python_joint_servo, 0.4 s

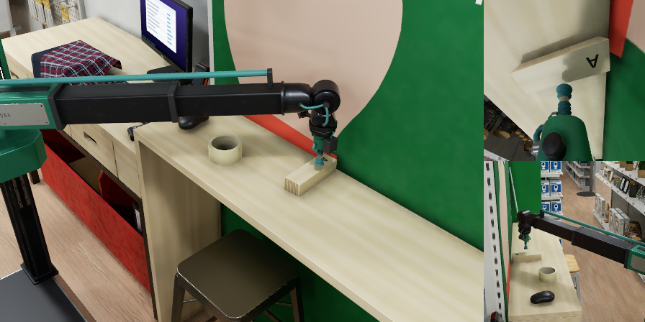R joints -44 95 275 237 0 -95 44, 760 689 63, 0 0 -100, 0 100 0, 40. Torso joints 637. Camera 1497 -211 846, -63 54 -56, 65 76 0
arm.servo_j([-0.770, 1.651, 0.275, 0.237, -0.001, -1.650, 0.770])
arm.gripper.move(0.040)
torso.move(0.637)

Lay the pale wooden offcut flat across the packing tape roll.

arm.servo_j([-0.783, 1.642, 0.267, 0.229, 0.000, -1.642, 0.783])
